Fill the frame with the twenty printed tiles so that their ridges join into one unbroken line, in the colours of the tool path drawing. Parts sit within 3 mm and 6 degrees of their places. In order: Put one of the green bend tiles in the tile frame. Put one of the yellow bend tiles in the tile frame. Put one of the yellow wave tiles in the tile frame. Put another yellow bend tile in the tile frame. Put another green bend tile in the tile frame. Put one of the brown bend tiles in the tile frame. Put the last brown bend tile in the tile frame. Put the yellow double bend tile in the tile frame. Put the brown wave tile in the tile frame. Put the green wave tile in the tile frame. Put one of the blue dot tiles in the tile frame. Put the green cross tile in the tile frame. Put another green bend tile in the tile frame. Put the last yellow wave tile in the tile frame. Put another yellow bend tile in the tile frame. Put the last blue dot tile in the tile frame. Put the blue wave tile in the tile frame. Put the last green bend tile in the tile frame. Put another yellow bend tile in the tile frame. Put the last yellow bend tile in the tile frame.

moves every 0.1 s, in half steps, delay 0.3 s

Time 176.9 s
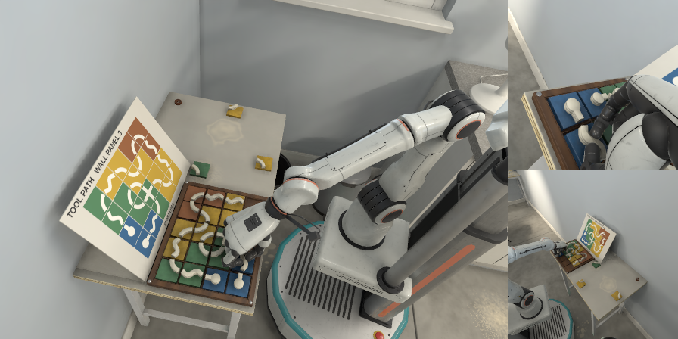C550 R519729351496600495410495457000t524551654i526580657m509564590r486560580l469559572e640629406

Rt500498500i499503500
Rt500496500i499504500
hold
R501498502t500497500
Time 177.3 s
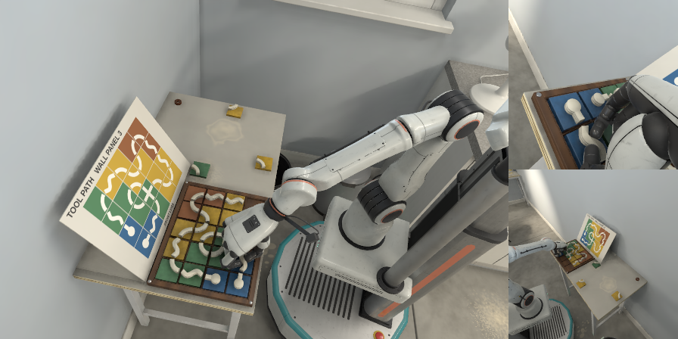C550 R519729350496600496410495457002t524549654i526581656m509564590r486560580l469559572e639628405

R501488502t500498500i500501500
R500476503
R499460508500502500500t501502500i500502500m500499507r500500504l501498505
R498450517500504497500t501500501i500503500m500498510r500498505l500498505
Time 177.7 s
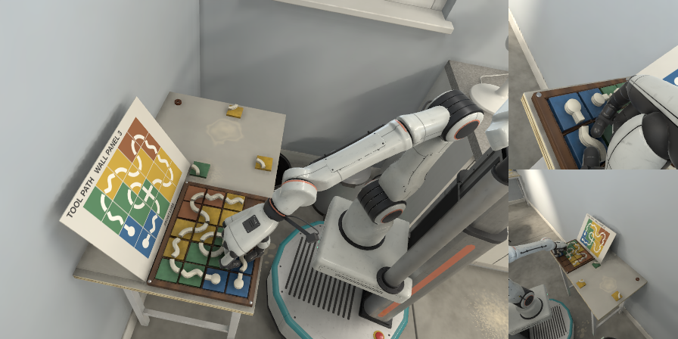C550 R519729350496600496410495457007t524546654i525585656m509564590r486560580l469559572e639628405

R491446535500508497500t500494501i499508500m500498511r500500508l501497509
R485452552502512496500t499488501i498513500m500500508r500499506l500499505
R480466569502516496500t497484506i497516506m500500506r500500505l500500504
R476484580504518495500t495485515i497517517l500500502
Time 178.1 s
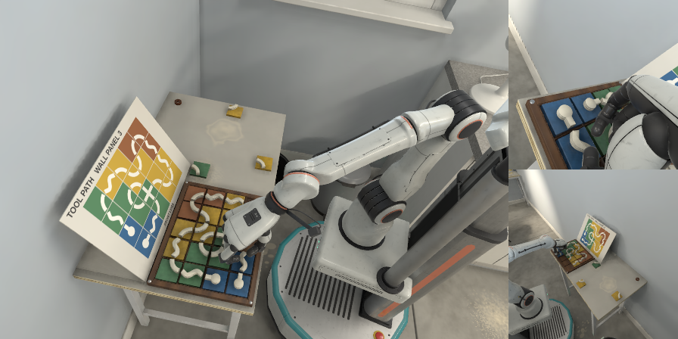C550 R518721352497600495409495458007t524546654i525587656m509562596r486559583l469557576e642629406

R475496585505520494500t498485519i499512519r499500503l501500502
R473498586506522495500t500483515i499516513l501500502
R472498588505522496500t501482507i500514505r500499502l501500502
R473500589504522495500t501483502i500519501r500499502
